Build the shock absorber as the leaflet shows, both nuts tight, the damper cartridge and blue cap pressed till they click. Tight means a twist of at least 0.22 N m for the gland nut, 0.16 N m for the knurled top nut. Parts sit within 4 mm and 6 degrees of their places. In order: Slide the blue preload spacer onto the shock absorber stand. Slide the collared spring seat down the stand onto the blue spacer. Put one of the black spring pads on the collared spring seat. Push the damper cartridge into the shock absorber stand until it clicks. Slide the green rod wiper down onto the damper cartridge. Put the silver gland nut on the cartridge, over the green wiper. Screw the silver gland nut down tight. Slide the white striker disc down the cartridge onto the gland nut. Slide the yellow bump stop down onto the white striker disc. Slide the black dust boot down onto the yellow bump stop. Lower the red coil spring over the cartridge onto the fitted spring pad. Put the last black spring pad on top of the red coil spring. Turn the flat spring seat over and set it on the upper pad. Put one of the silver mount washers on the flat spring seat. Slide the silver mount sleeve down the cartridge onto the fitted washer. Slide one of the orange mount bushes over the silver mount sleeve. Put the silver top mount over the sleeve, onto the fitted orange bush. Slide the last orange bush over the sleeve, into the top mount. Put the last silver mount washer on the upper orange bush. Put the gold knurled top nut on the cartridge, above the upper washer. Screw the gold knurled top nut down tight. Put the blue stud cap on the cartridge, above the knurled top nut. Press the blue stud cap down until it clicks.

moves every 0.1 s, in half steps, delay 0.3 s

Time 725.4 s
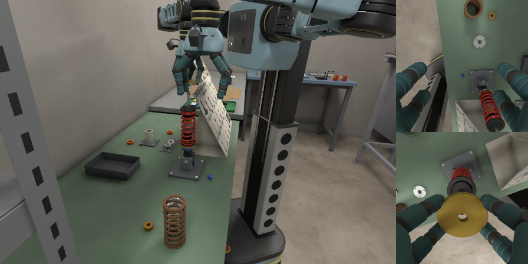C524 R492539444499600503554498584037t519474630i519528631m481528631r481473631e467487514 L506531379496600501404496528078t519547631i519453631m481453631r481547631e577488359

R502498502i503465485m503465485r503534485
Ri503465484m503465484r503534484
Ri503465484m503465484r503534484
Ri503465484m503465484r503534484
R502498504i503465484m503465485r503534485
R502498506i503465484m503465485r503534485
Ri503465484m503465485r503534485
Ri503465484m503465485r503534485
Ri503465484m503465485r503534485
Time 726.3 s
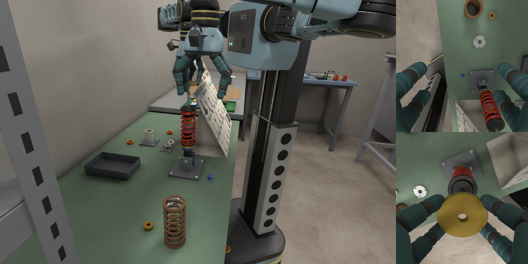C524 R493539444499600503555498584037t519474630i519527631m481528631r481473631e467488514 L506531379496600501404496528078t519547631i519453631m481453631r481547631e577488359

Ri503465484m503465485r503534485
Ri503465484m503465485r503534485
Ri503465484m503465485r503534485
R502500504i503465484m503465485r503534485
R502504504i503465484m503465485r503534485
R502508504i503465484m503465485r503534485
R502508504i503465484m503465485r503534485
R500508502i503465484m503465485r503534485
R500510502i503465484m503465485r503534485
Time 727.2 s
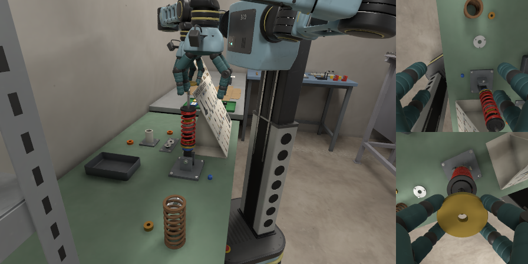C524 R493540444499600503555498584037t519474630i519527631m481528631r481473631e467488514 L506531379496600501404496528078t519547631i519453631m481453631r481547631e577488359

R500510502i503465484m503465485r503534485
Ri503465484m503465485r503534485
Ri503465484m503465485r503534485
Rt498520494i503465484m504465485r503534484
Ri504465484m504465485r504534484
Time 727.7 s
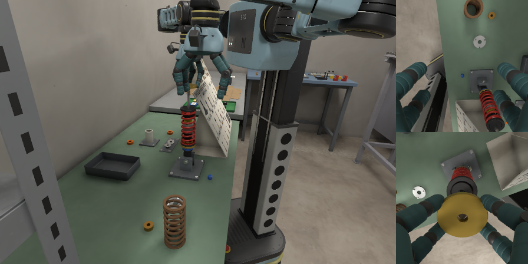C524 R493542444499600503555498584037t519474630i519527631m481528631r481473631e467489514 L506531379496600501404496528078t519547631i519453631m481453631r481547631e577488359

Ri504465484m504465485r504534485
Ri504465484m504465485r504534485
R500508504i504465484m504465485r504534485
R500524504i504465484m504465485r504534485
R500544502i504465484m504465485r504534485
R500562502i504465484m504465485r504534484
R500570502i504465484m504465485r504534484
